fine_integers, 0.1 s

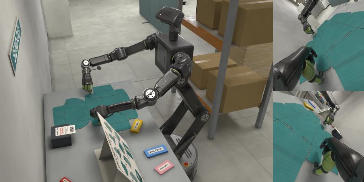R 610 -161 30, 11 19 -97, 2 98 20, 35, tips 15 13 111, 15 81 112, 6 44 74, -10 40 66, -21 39 59. L 613 191 31, 11 -21 -97, 0 98 -21, 35, tips 15 -12 111, 15 -82 112, 6 -43 74, -10 -40 66, -22 -39 60. Base. Camera 792 1600 1119, -25 -81 -53, -95 31 -1
60998,-16100,3005,465,30191,2994,3467,1491,1265,11117,1504,8108,11179,599,4356,7445,-993,4013,6573,-2129,3918,5927,61279,19054,3075,-246,30106,-3232,3517,1533,-1227,11093,1543,-8153,11209,610,-4335,7440,-981,-4019,6568,-2160,-3896,5968,0,0,0

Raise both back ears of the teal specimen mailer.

60944,-16010,2823,376,30306,3045,3486,1494,1296,11093,1501,8113,11174,601,4377,7471,-996,4015,6576,-2128,3914,5997,60980,19212,2852,-377,30165,-3288,3545,1514,-1272,11082,1494,-8131,11270,610,-4279,7371,-984,-4012,6490,-2058,-3883,5903,4,2,-2
